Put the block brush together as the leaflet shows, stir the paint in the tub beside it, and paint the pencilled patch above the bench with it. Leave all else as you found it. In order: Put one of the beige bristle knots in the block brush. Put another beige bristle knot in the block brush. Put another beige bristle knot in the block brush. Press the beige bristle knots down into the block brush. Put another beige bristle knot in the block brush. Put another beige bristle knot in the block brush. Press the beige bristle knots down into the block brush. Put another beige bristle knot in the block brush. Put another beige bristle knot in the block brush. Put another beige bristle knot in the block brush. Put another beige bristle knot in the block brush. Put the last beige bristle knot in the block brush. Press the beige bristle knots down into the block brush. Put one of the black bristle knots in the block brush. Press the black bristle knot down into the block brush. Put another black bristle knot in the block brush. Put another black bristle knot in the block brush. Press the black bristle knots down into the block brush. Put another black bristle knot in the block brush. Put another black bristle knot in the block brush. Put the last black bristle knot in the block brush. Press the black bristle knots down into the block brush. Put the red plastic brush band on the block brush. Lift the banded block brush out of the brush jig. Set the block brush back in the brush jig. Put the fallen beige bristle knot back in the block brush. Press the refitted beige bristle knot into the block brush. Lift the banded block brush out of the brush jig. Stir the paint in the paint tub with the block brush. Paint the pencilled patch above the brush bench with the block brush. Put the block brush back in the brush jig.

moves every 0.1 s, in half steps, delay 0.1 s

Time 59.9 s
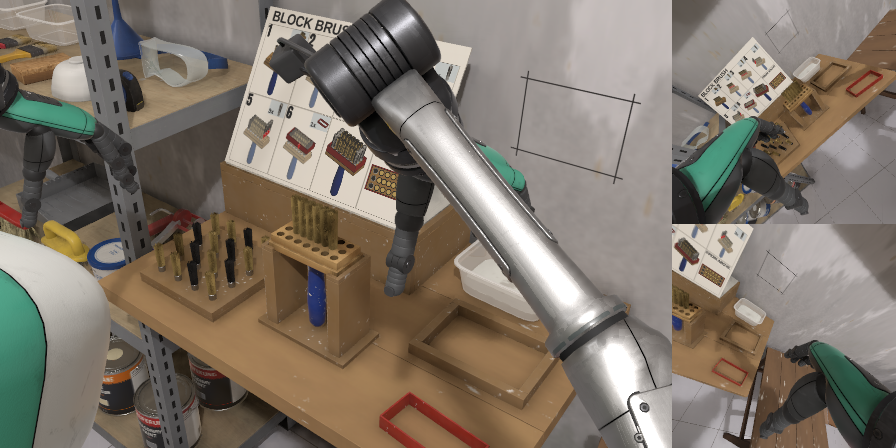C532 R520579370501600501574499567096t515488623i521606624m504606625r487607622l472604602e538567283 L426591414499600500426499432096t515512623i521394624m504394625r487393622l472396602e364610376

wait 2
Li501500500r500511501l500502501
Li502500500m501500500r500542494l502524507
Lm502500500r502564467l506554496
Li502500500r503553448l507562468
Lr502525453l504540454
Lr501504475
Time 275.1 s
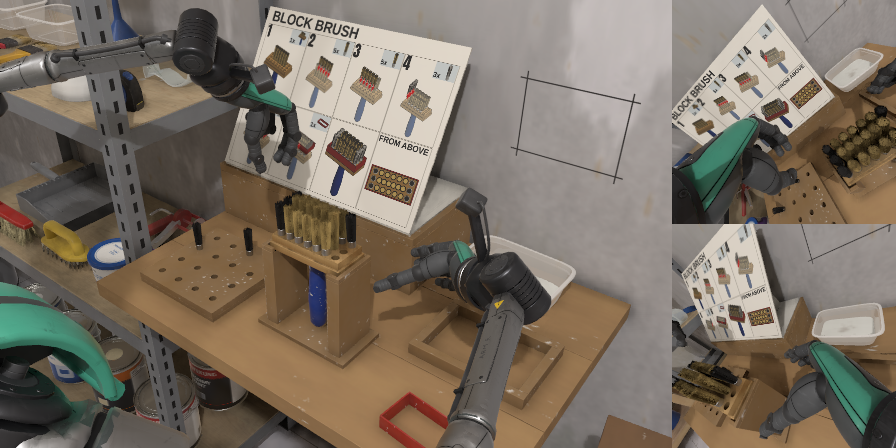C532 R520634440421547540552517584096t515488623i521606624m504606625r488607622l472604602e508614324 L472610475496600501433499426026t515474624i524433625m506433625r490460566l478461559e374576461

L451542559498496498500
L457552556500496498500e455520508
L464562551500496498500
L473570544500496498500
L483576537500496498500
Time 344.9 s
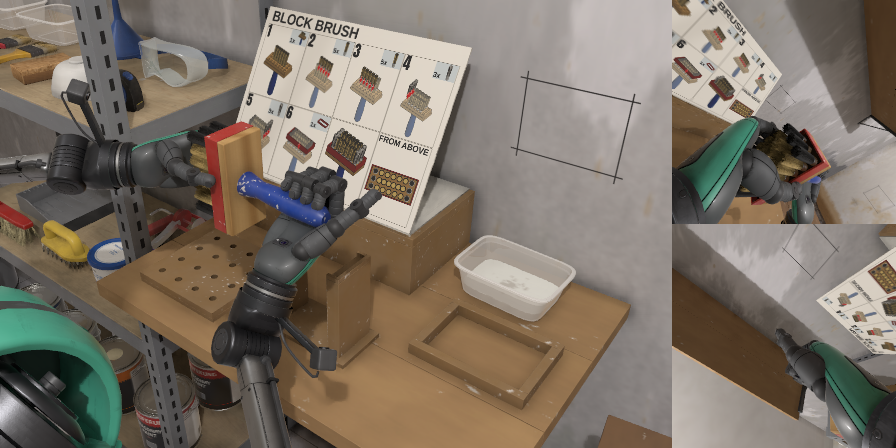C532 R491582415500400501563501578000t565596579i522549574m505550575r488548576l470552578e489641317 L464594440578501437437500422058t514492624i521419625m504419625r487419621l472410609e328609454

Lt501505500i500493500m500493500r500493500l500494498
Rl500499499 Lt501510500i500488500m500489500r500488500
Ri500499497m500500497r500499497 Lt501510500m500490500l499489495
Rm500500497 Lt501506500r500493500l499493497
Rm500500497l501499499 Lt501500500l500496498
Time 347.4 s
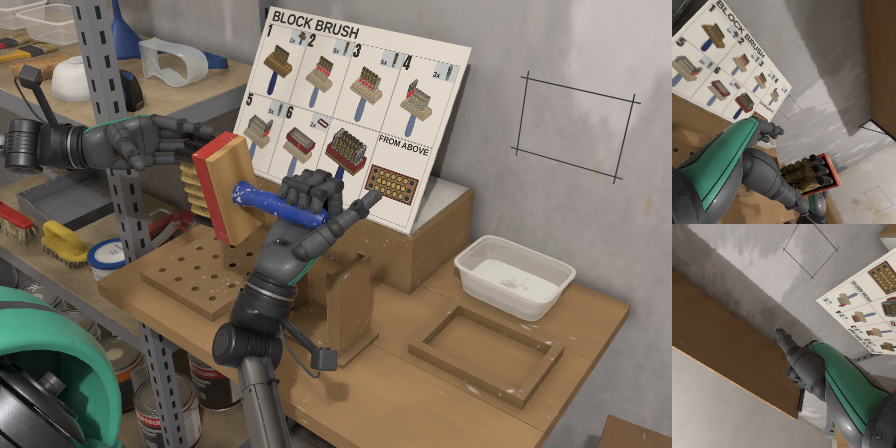C532 R491583415500400501563501578000t566595579i522546571m505545572r489543571l471545572e489640317 L444594453578500437437500422096t515513623i521396625m504394625r487394621l471396602e310588447

hold
Rl500499499
B504499500
Rl500499498 B510496500
Rm500500496r500500497 L502502502 B518492500
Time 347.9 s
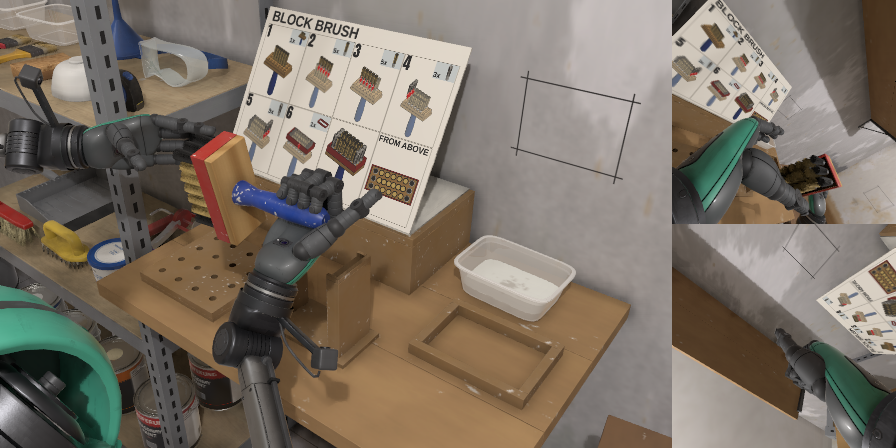C532 R491582415500400501563501578000t566595579i522545571m505545571r489543571l471544571e490640317 L444593453578500437437500422096t515513623i521396625m504394625r487394621l471396602e310588448

B524488500
B531485500
Ri500500496r500500497 B535483500
Rm500501496 B539482500
B540481500
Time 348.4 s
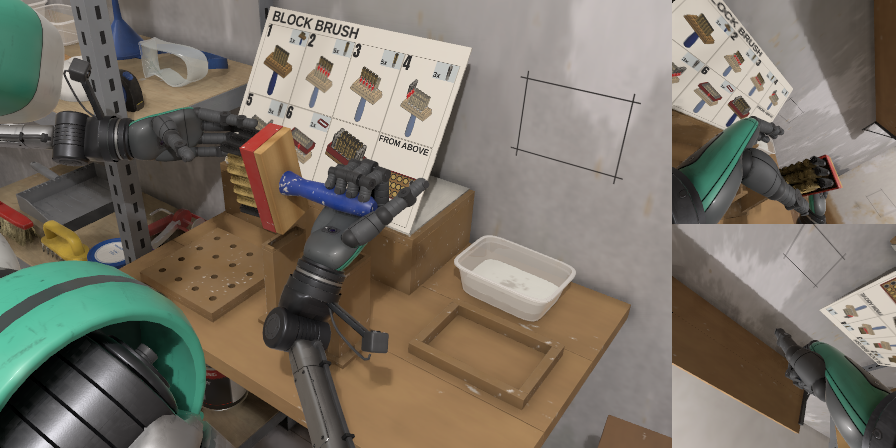C532 R509582423500400501563501578000t566595579i522545570m505544571r489542570l472544571e507640326 L462594462578500437437500422096t515513623i521396625m504394625r487394621l471396602e328588456

Rr500500496 B540481501
B538481501
B536483500
Rm500501496 B531485500
B525488500
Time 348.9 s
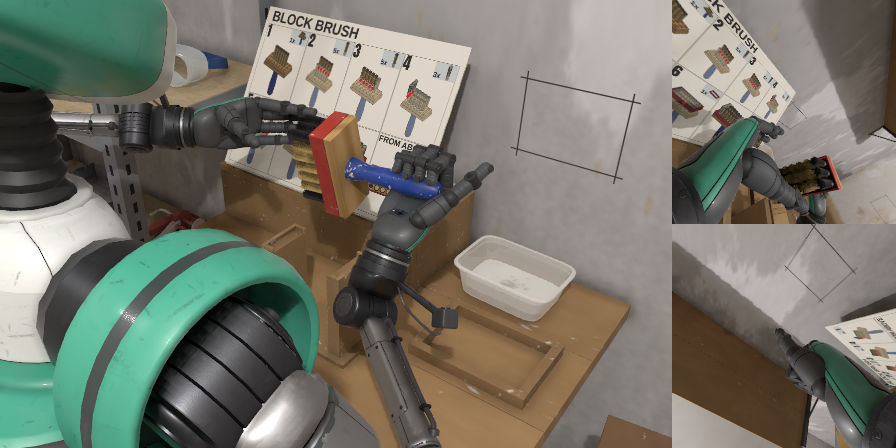C532 R529583433500400501563501578000t566595579i522544570m505544571r489541570l472543570e527640335 L482594472578501437437500422096t515513623i521396625m504394625r487394621l471396602e347588465

B518491500
B511495500
hold
hold
hold
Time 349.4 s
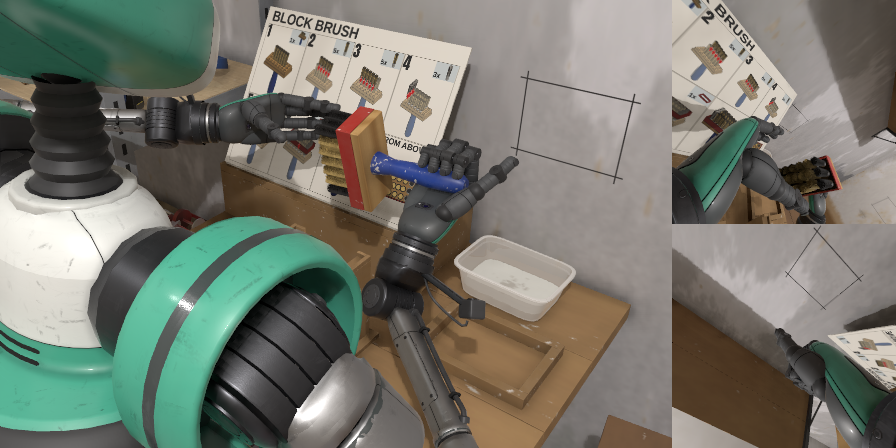C532 R533583436500400501563501578000t566595579i522544570m505544571r489541570l472543570e532640338 L486594474578500437437500422096t515513623i521396625m504394625r487394621l471396602e352588468

hold
hold
hold
hold
hold
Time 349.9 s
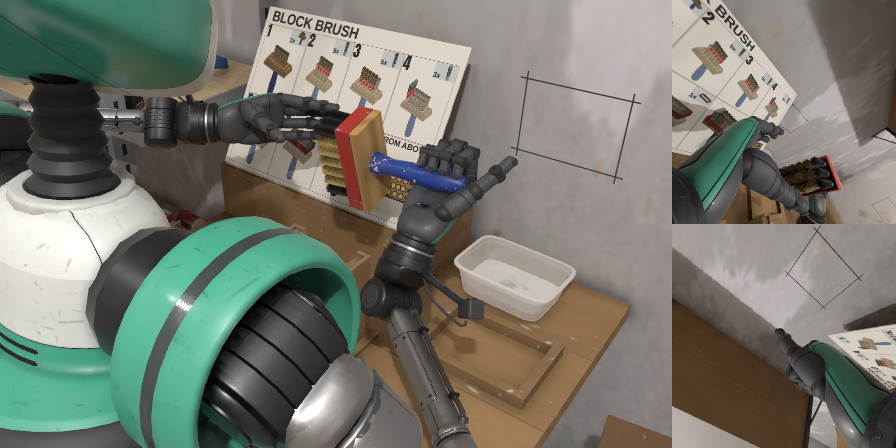C532 R533583436500400501563501578000t566595579i522544570m505544571r489541570l472543570e532640338 L486594474578500437437500422096t515513623i521396625m504394625r487394621l471396602e352588468

R511496491491502489500
R524492483479506481500
R531490478475506475500
R532490480477506477500
R531492488477506477500m500501496
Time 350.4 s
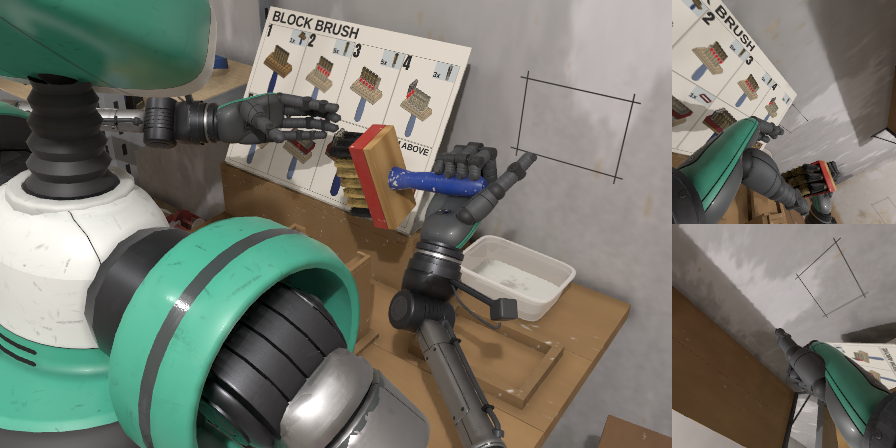C532 R538581433485402517565503576000t566595579i522544570m505543570r489541570l472543570e537634329 L486594474578500437437500422096t515513623i521396625m504394625r487394621l471396602e352588468

R532496498477506477500
R527502509477506477500
R522506515477508477500
R515508520477508477500
R509508521475506477500
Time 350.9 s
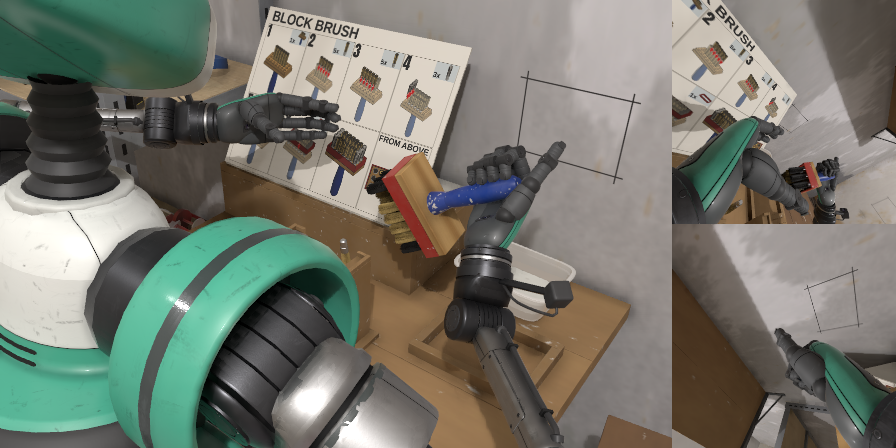C532 R544583436465416541571504570000t566595579i522544570m505543570r489541570l472543570e544620318 L486594474578500438438500422096t515513623i521396625m504394625r487394621l471396602e352588468

R505510524475506477500
R503510526475506475500
R501512524475506475500
R499510522475506475500
R497508523477506475500
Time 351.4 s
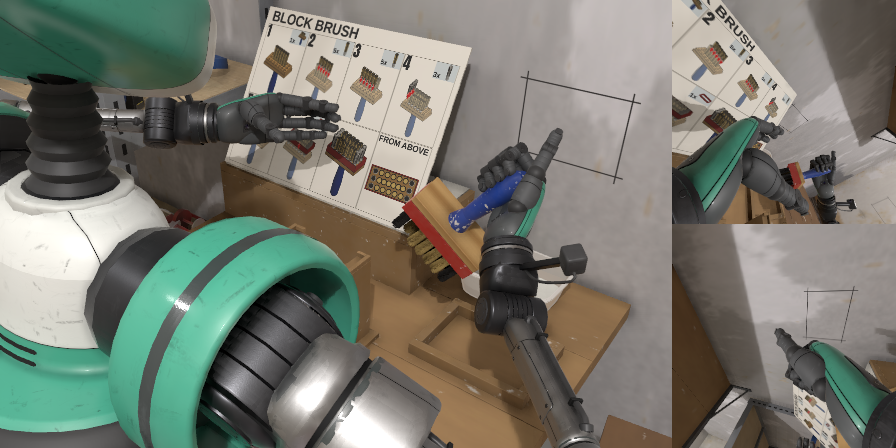C532 R544587443451438561576504565000t566595579i522544570m505543570r489541570l472543570e547614316 L486594474578500438438500422096t515513623i521396625m504394625r487394621l471396602e352588468

R497508523477506475500
R497510523475508475500e508482497
R497510523473508475500
R497510523475508475500
R497510523475506475500
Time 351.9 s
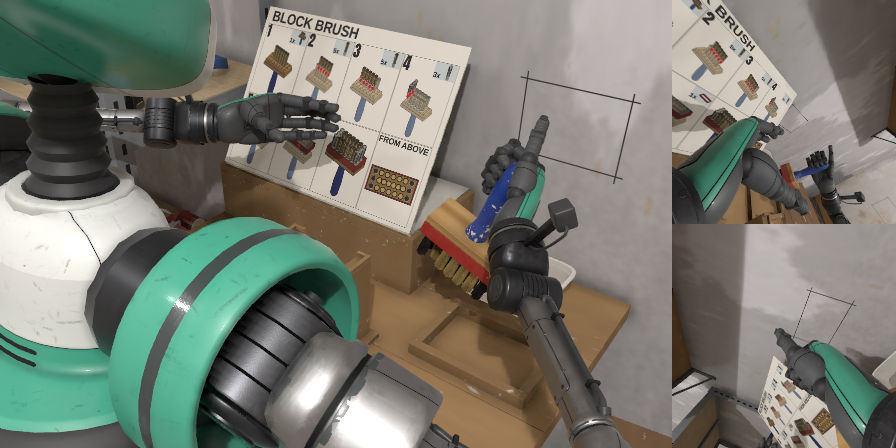C532 R543591450444465575580500560000t566595579i522544570m505543570r489541570l472543570e548611317 L486594474578500437437500422096t515513623i521396625m504394625r487394621l471396602e352588468

R493510523475506475500
R491508521475506475500
R495508521475506475500
R500510518477506477500m500501496
R503510510482504484500
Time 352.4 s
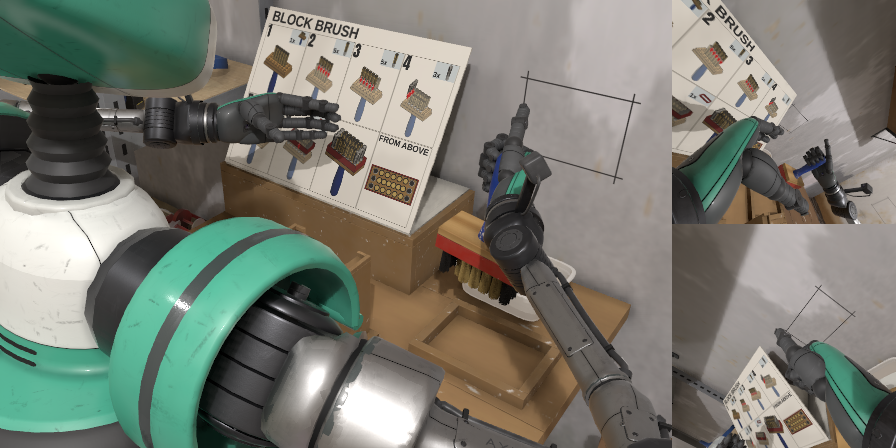C532 R541594456443492582582496557000t566595579i522544570m505543570r489541570l472543570e552602319 L486594474578500438438500422096t515513623i521396625m504394625r487394621l471396602e352588468

R504504501491504491500
hold
hold
hold
R500500500498500498500
hold
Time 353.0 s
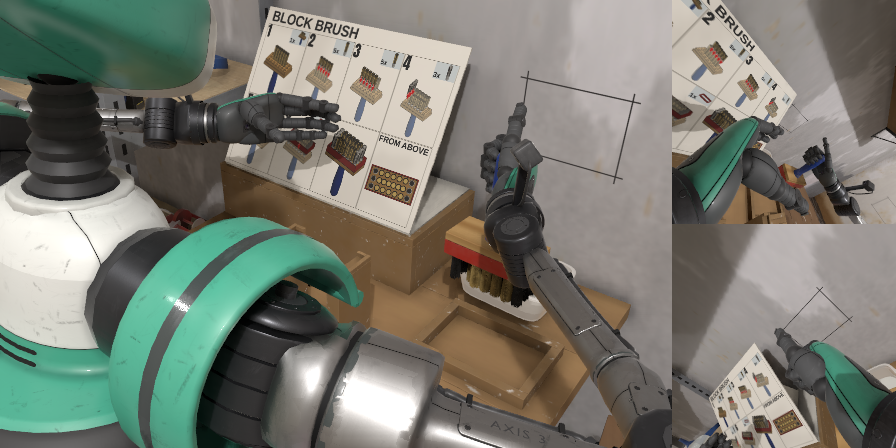C532 R542595457445500583583494555000t566595579i522544570m505543570r489541570l472543570e554595320 L486594474578500437437500422096t515513623i521396625m504394625r487394621l471396602e352588468

hold
L504498503502498502500
L516494512508494503500
L529490520515488506500
L542486527521484509500
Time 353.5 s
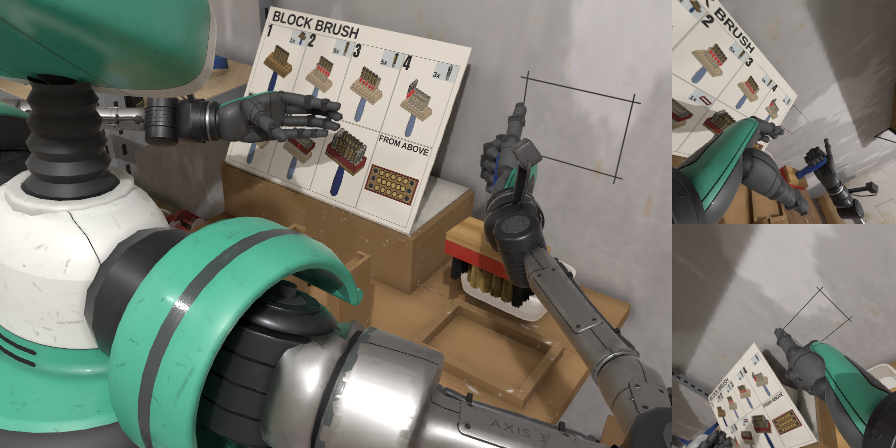C532 R542595457445500583583494555000t566595579i522544570m505543570r489541570l472543570e554595320 L489593476580504440440502420096t515513623i521396625m504394625r487394621l471396602e354588470

L551480532526482515500
L555476533529480520500e549492532
R500498498 L557472533534478526500
L556476525534480532500e565492534
L552470515537484535500e571486531
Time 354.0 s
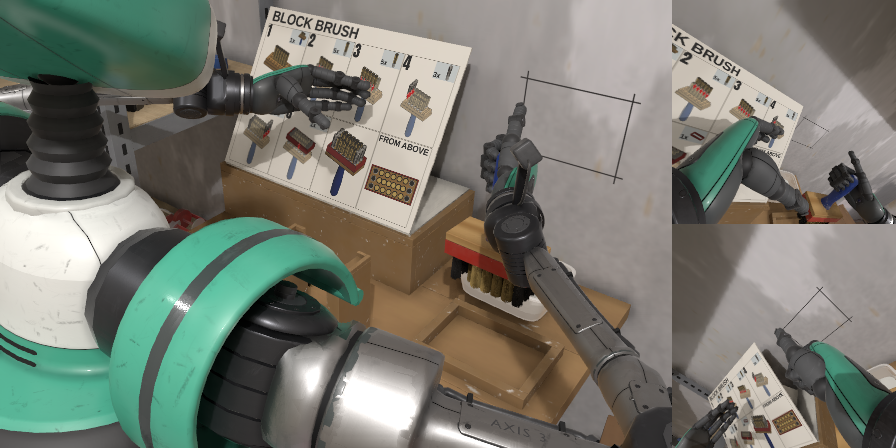C532 R542595457445500583583494555000t566595579i522544570m505543570r489541570l472543570e554595320 L503589484585532459452515413096t515513623i521396625m504394625r487394621l471396602e368586478

L545474502536488542500
L535472491534492544500e574474523
L524478481532496546500
L512478472530502546500e568472513
L504478467526506545500
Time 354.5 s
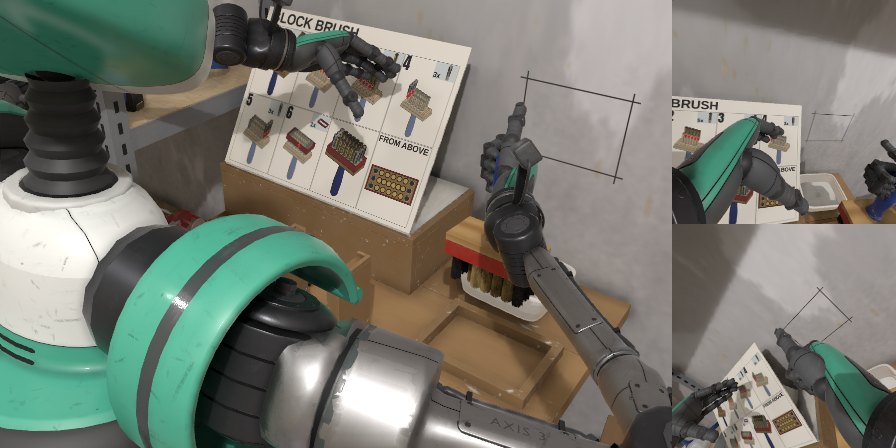C532 R542595457445500583583494555000t566595579i522544570m505543570r489541570l472543570e554595320 L512585484567571481451523416096t515513623i521396625m504394625r487394621l471396602e387579483

L498482466522508542500e555476505
L494484469519508534500
L490490473514508526500
L491492481509506519500e524488499
L495494491505502509500
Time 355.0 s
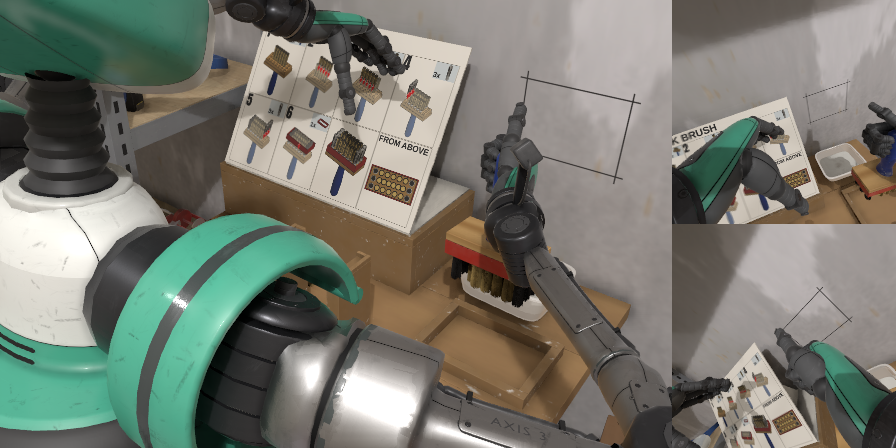C532 R542595456445500583583494555000t566595579i522544570m505543570r489541570l472543570e554595320 L510582476541591491438520424096t515513623i521396625m504394625r487394621l471396602e397573483

hold
hold
hold
hold
B493500500
B479500500
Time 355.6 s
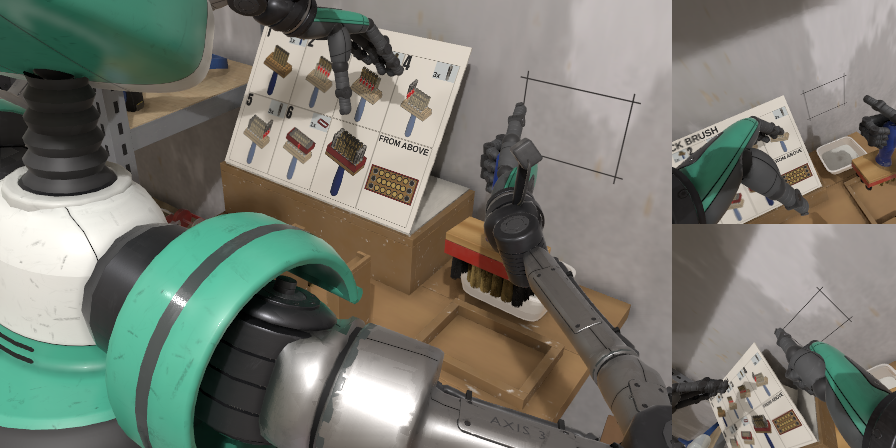C532 R542595457445500583583494555000t566595579i522544570m505543570r489541570l472543570e554595320 L510581476538592492438519424096t515513623i521396625m504394625r487394621l471396602e398573483

B464500500
B452500501
R490490487500500498500 B444500501
R495496495 B441500501
Ri500500496 B444500500
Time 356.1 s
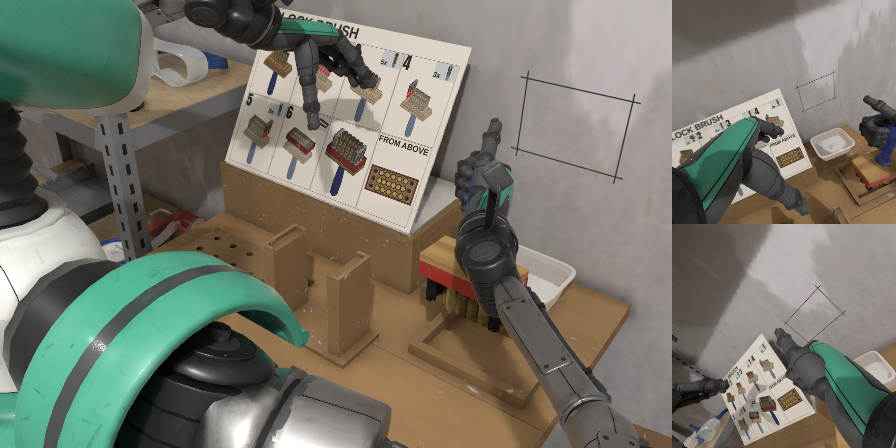C532 R529595441444500583583494556000t566595579i522544570m505543570r489541570l472543570e542595305 L497581460538592492438519424096t515513623i521396625m504394625r487394621l471396602e385573468

B452500500
B463500500
Rm500501496 B478500501
hold
hold
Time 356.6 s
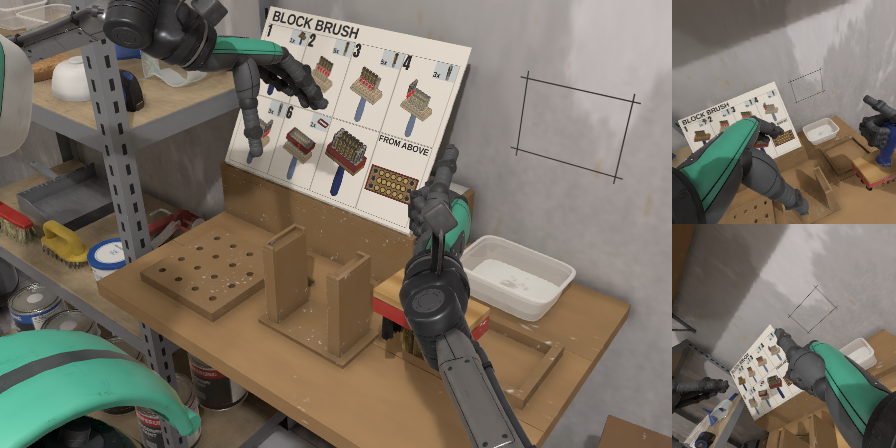C532 R514594423444500583583494556000t566595579i522543569m505543570r489541570l472543570e528594288 L482581442539592493438520424096t515513623i521396625m504394625r487394621l471396602e371573450

hold
hold
L495494493500502500500
hold
hold
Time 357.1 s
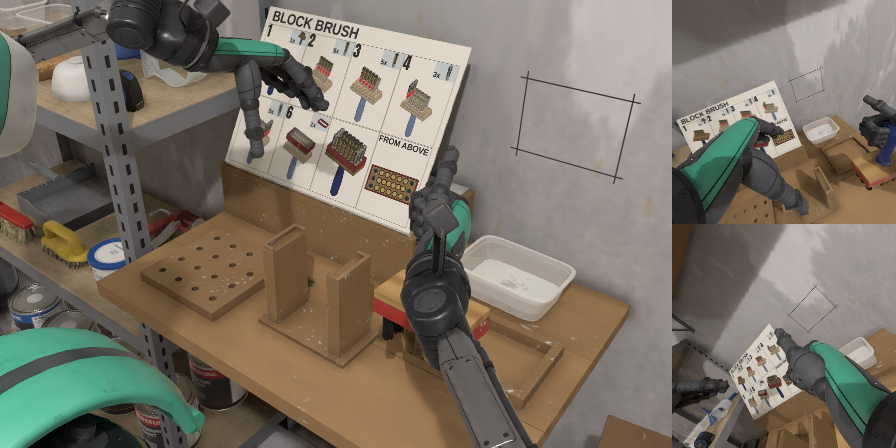C532 R515595424444501583583494556000t566595579i522543569m505543570r489541570l472543570e528595288 L483581443538592492438519424096t515513623i521396625m504394625r487394621l471396602e371573451

hold
hold
hold
R500490488509500511500 L492502497489502489500
R503484479519498522500 L486508498479502479500
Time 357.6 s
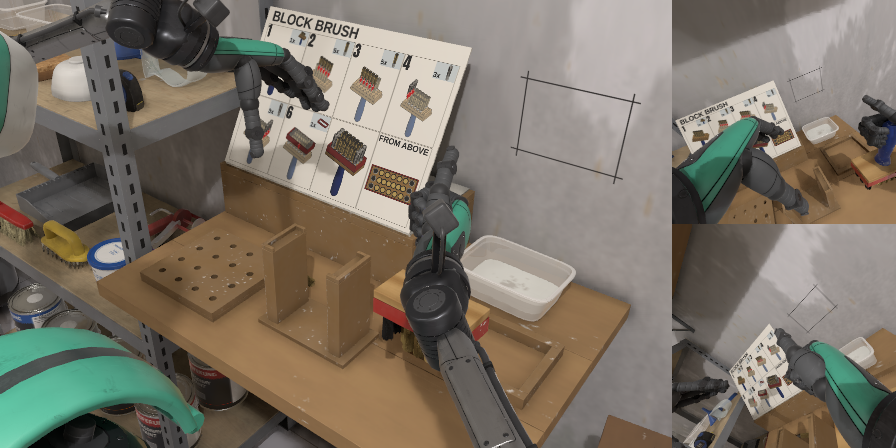C532 R515595424444501583583495556000t566595579i522543569m505543570r489541570l472543570e528595288 L483581443538592492437519424096t515513623i521396625m504394625r487394621l471396602e371573451

R505484477522498527500 L482512500473502475500
R507482477522500527500 L484510498473504475500
R509482477524500527500 L487512496472504473500
R511482474524498527500 L491514493472502473500
R511482476524498529500 L493512493473502475500
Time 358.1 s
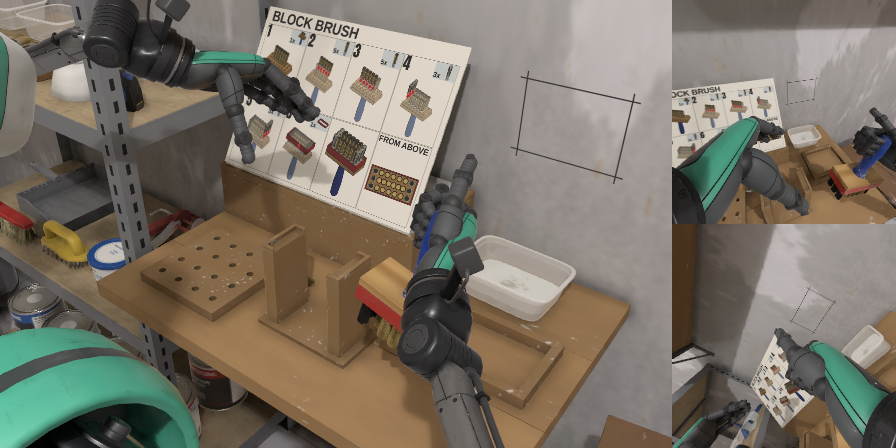C532 R517590418447473580583503556000t566595579i522543569m505543570r489541570l472543570e523606284 L480583442555578471439515422096t515513623i521396625m504394625r487394621l471396602e359582450

R509482479524498529500 L495512491473504475500
R509482479524498529500 L499512490472504473500
R511484478524498527500 L500512488472504473500e470520490
R513484478524498527500 L500512488473502475500
R513486478524498529500 L502512488473502475500
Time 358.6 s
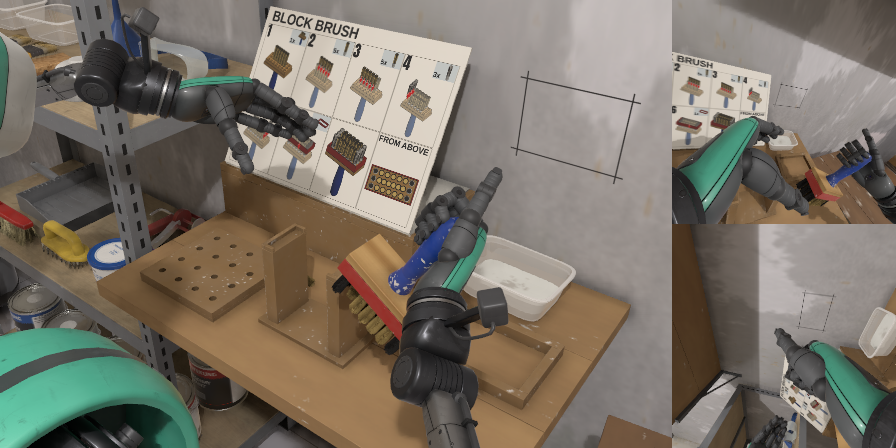C532 R521585411457441569580512559000t566595579i522543569m505543570r489541569l472543570e520614282 L480586439571551451439508421096t515513623i521396625m504394625r487394621l471396602e348590447

R513484478524498529500m500501496 L504510487475504475500
R514484480524500529500 L505510489475504475500
R514484480524500529500 L505512489472502473500
R514484480524498527500 L504512487472502473500
R516484480524498527500 L504510485473504475500
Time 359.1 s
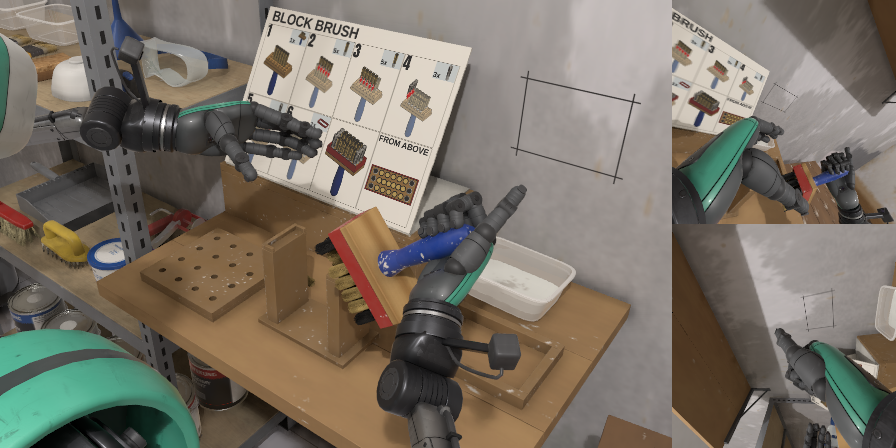C532 R526580405475419554575519563000t566595579i522543569m505543570r489541569l472543570e517619283 L481588435578520440439503421096t515513623i521396625m504394625r487394621l471396602e346598445

R518484482524500529500e491520511 L504510487475504477500
R516486482524500529500 L503506494484502484500
R516486482524498529500
R516486482524498529500
R516486482524498529500
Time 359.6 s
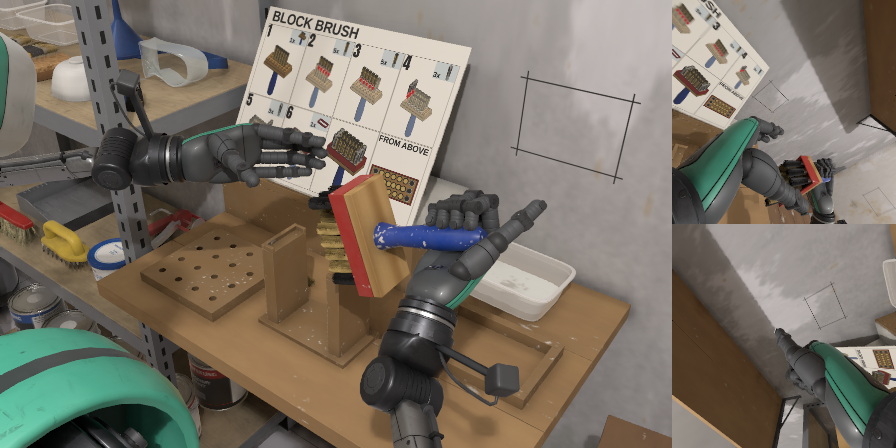C532 R531576399496406535569523569000t566595579i522543569m505543570r489541569l472543570e515624286 L482589433578500437437500422096t515513623i521396625m504394625r487394621l471396602e346605443

R508488487524500529500
R503490494522500527500
R500494498515498518500
R498496498507500509500
hold
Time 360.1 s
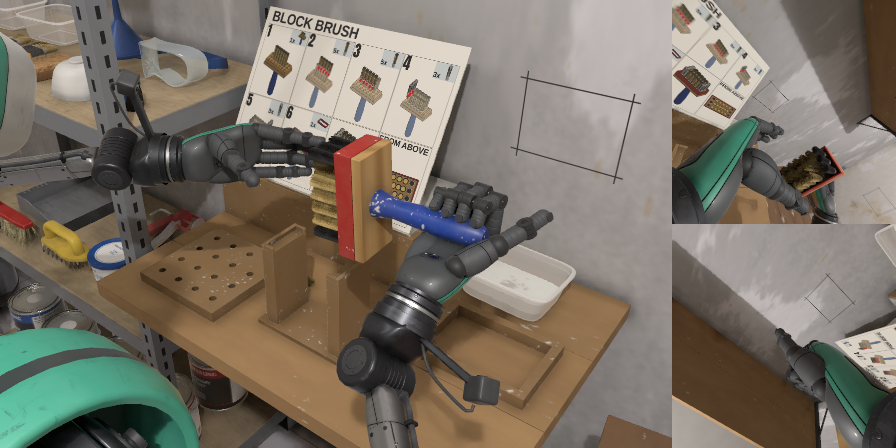C532 R534575397515403519564524573000t566595579i522543569m505543570r489541569l472543570e511631291 L482589433578500437437500422096t515513623i521396625m504394625r487394621l471396602e346605443

R500498500503500504500
hold
hold
R481496513
R463496525
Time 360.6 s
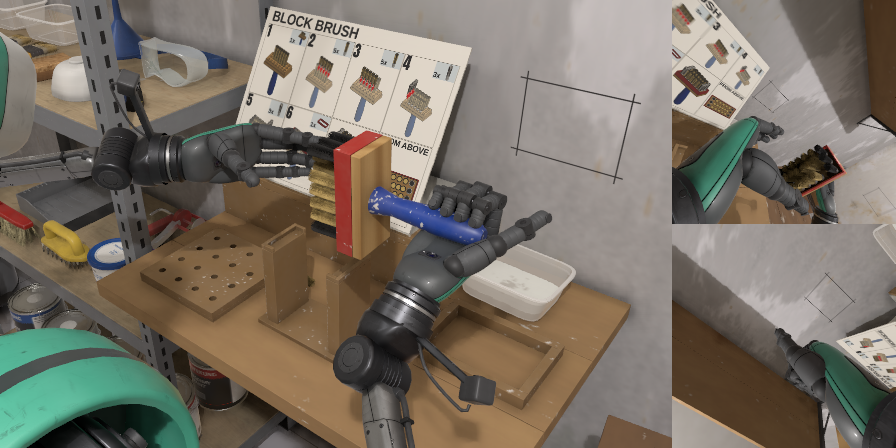C532 R534575397516403518564524573000t566595579i522543569m505543570r489541569l472543570e511631291 L482589433578500437437500422096t515513623i521396625m504394625r487394621l471396602e346605443

R450496537500502502500e486526548
R445498542 Lt500497501i500502501m500503500r500504500l501502501
R441496542500502502500r499500496 Lt500495502i500505501m500505500r500506500l501503502
R441496540500502502500
R444496536500502500500 Lt500496501i500504500m500505500r500505500l500502501
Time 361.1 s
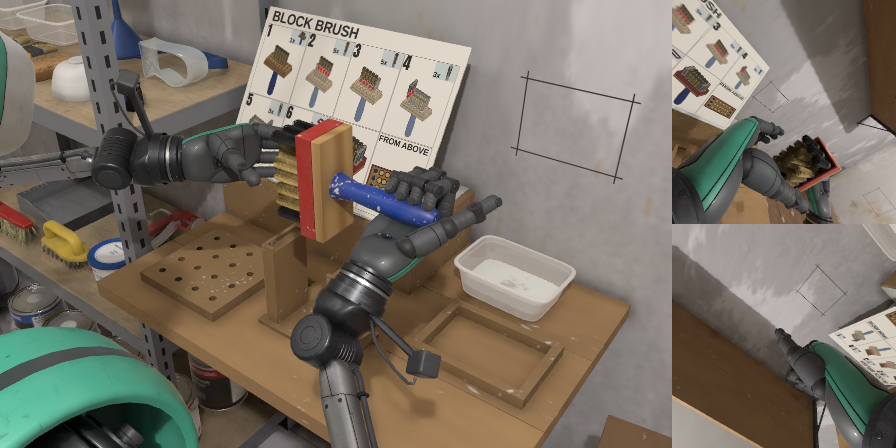C532 R521574406517403518565525572000t566595579i522543569m505543570r489541569l472543570e507638303 L482589433578500437437500422096t515510624i521398626m504396625r487397621l472397603e346605443

R454498530500502500500m500501496l500500499 Lt500496501i500501500m499500500l500503502
R472498518i501501496 Lt500491502i500502501m500502500
Lt500499500i500501500m500502500
Lt500497501i500502500m500502500
Lt500488501i500507500m500504500
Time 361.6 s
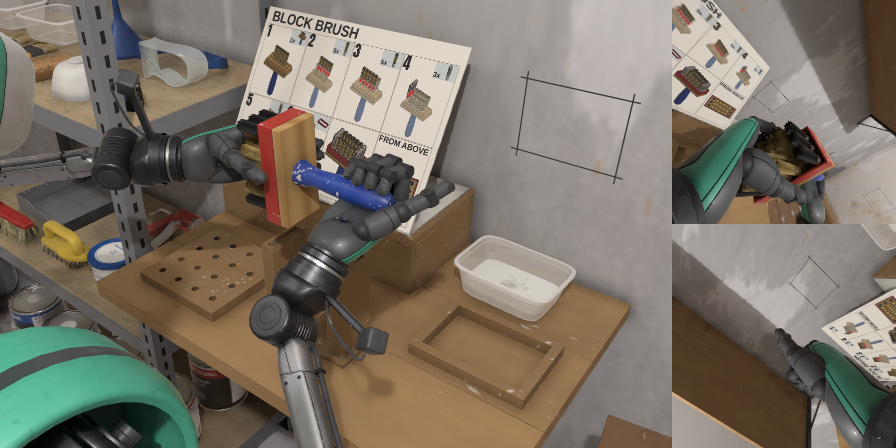C532 R512574412517403519566525571000t566595579i522543569m505542570r488540569l472543570e502642312 L482589433578500437437500422085t515502625i521404626m504401625r487402621l472402605e346605443

Lt500474501i500512501m500507500
hold
Ri500501496 Lt500486499i500507500m500505500r500506500l500505502
Lt500519497i500489498m500496500r501500500l500501500
Rm500501496 Lt500519497i500491498m500505500r500505500l500501501
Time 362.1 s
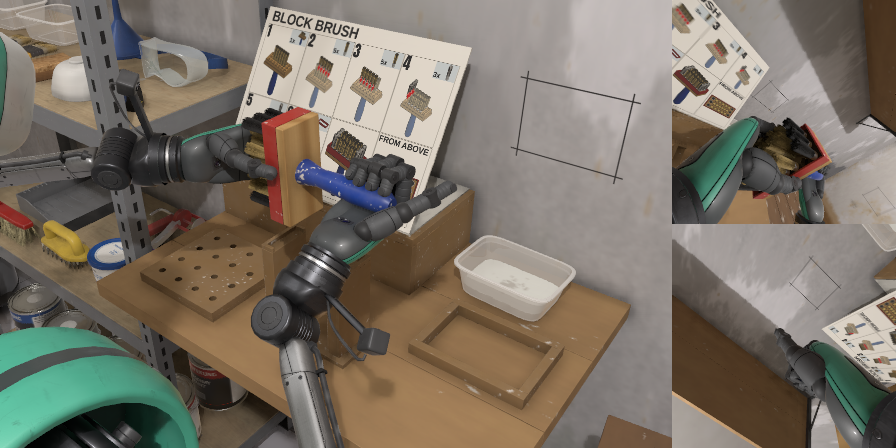C532 R512574412516403518567524570000t566595579i522543569m505542569r488540569l472544570e502642313 L482589433578500437437500422060t515486627i521414627m504408625r487405621l472404606e346605443

Ri500501496 L498500500t500502500i500499500m500504500r500507500l500504502
Lt501476499i500514500m500510499l500506503
Rm500501495 Lt502460496i500521500m500510499
Lt500509498i500499499m500501500l500499500
Lt499510499i500499499m500500501r500506500l500501500
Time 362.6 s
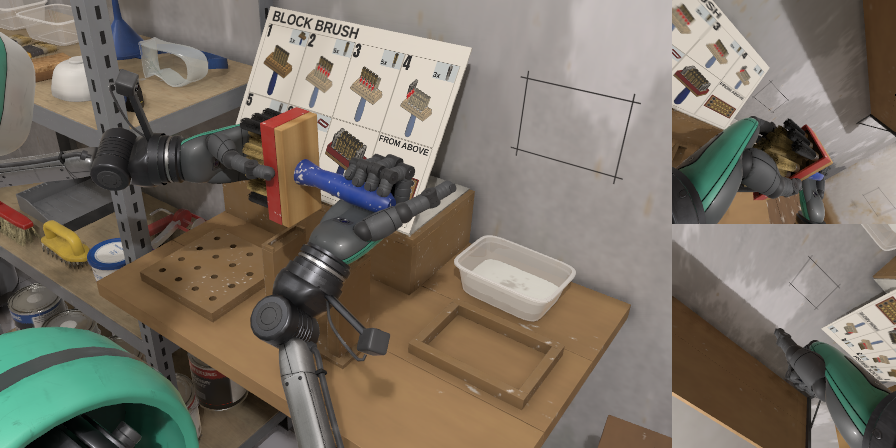C532 R512574412516403518566525571000t566595579i522543569m505542569r488540569l472544570e502642312 L482589433578500437437500422055t516486626i521417626m504416625r487412621l472409608e346605443

Lt500492498i500506499m500503500r500508500
Lt501471496i500516499m500508499l500502501
Lt502461492i500520498m500511498r500504500l499500500
Lt502466493r500505500
Lt502466492i499520496m500512498l500501500
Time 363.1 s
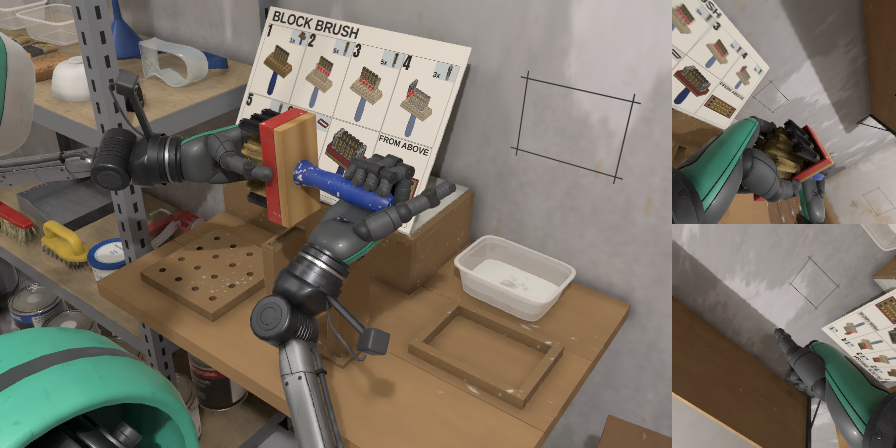C532 R512574412517403519566525571000t566595579i522543569m505542569r488540569l472543570e502642312 L482589433578500437437500422054t515489624i521419625m504418625r487418621l472411609e346605443

Lt502470494i499518497m500511498
Lt501473495i500516498m500510499
Lt501477496i500513498m500508499r501504500l500501500
Lt501481497i500511499m500506499
Lt501483498i500509499r500503500
Lt501485498i500508499m500505499
Lt500485499
hold
Lt501482498i500509499
Lt501480497
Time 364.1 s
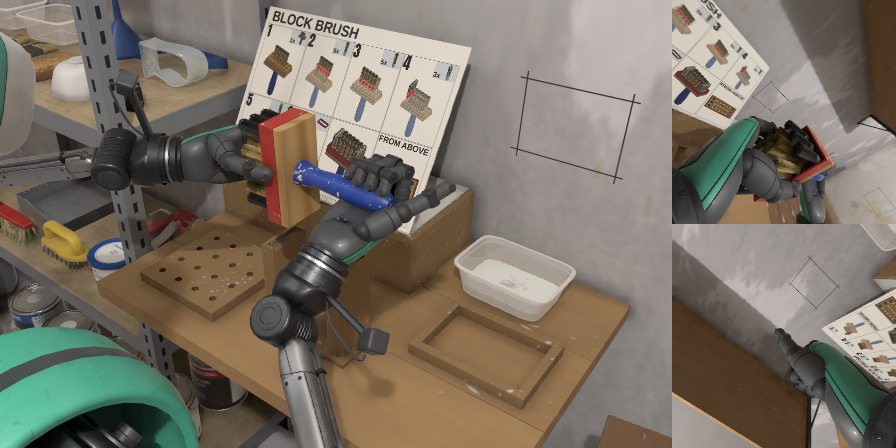C532 R512574412517403519566525571000t566595579i522543569m505542569r488540569l472543570e502642312 L482589433578501437437500422055t515490624i521420625m504419625r487419622l472413609e346605443

Lt501477497i500510499m501506499
L500500498t501478497r501503499
hold
Lt501479498
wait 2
R500500498502500500500i500501500m500501500r500501500l500501501 Lt501480498i499510499
Ri500508517m500509520r500509518l499505509
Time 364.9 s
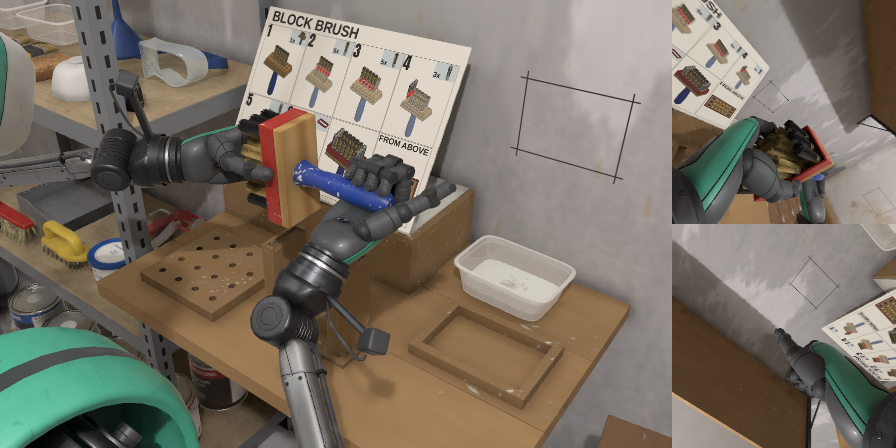C532 R512574412516403519566525571000t566595579i522543569m505542569r488540569l472543570e502642312 L482589433578500437437500422055t515490624i521420625m504419625r488419621l472413609e346605443

Ri501525530m500531538r500525532l497520519
R500498500500500502500t498501500i501532531m500540538r500537533l496523519 L498498498
Ri501527519l497515510
Rr498516506l500508503
Ri500509503m500506501r499506501l500504501
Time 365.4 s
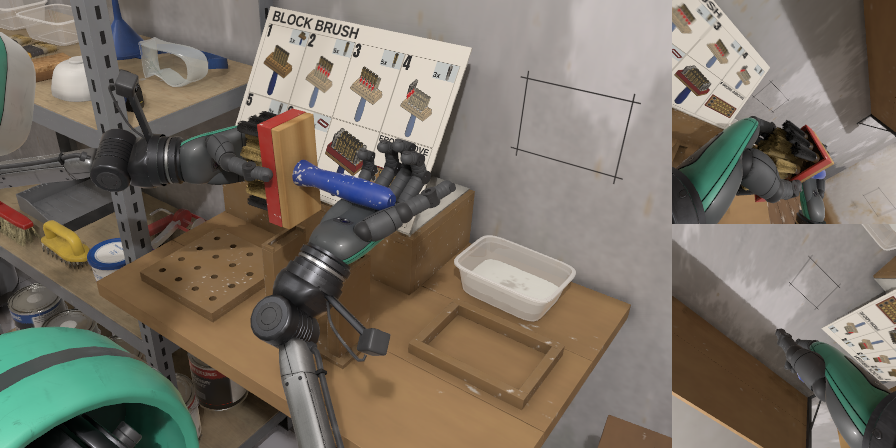C532 R512574412517403518566525571000t564596579i523575603m505581611r488576605l468565590e502642312 L482589433578500437437500422055t515490625i521420625m504419625r488419621l472413609e346605443

hold
hold
Rm500501500
R498504498
R495510495
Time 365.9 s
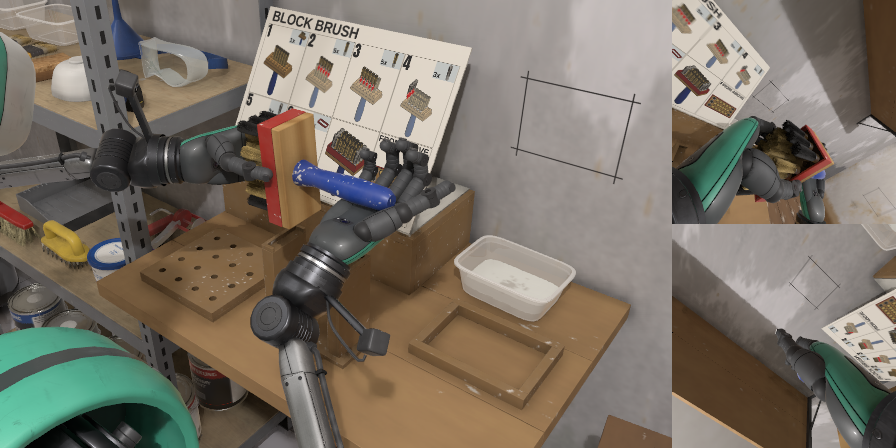C532 R512574412517403518566525571000t564596579i523580605m505584611r487579606l468568591e502642312 L482589433578500437437500422055t515490625i521420625m504419625r488419621l472413609e346605443

R493516491
R493516491
R504512485
R525504473e520488467
R543500458
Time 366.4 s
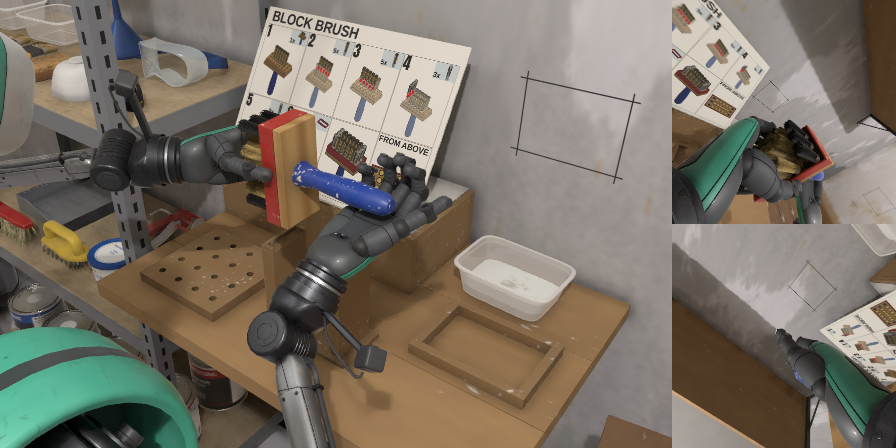C532 R513578408517403518566525571000t564596579i523580605m505584611r487579606l468568591e503642307 L482589433578501437437500422055t515490625i521420625m504419625r488419621l472413609e346605443

R554498451
R557496446 Lt502479497r499503500
R557498446
R554500449e524456438
R549500455
